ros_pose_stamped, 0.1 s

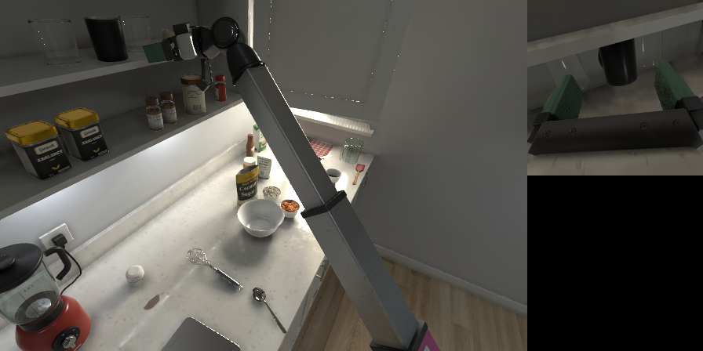R 963 -136 807, 90 38 -21, -39 92 0, 94. Camera 365 374 941, 40 -72 -57, -86 -51 4
pose: {position: {x: 0.9633, y: -0.1363, z: 0.8072}, orientation: {x: -0.155, y: 0.762, z: 0.124, w: 0.616}}
gripper: {position: 0.0940}

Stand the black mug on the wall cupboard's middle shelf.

pose: {position: {x: 0.9409, y: -0.1451, z: 0.8025}, orientation: {x: -0.155, y: 0.763, z: 0.124, w: 0.614}}
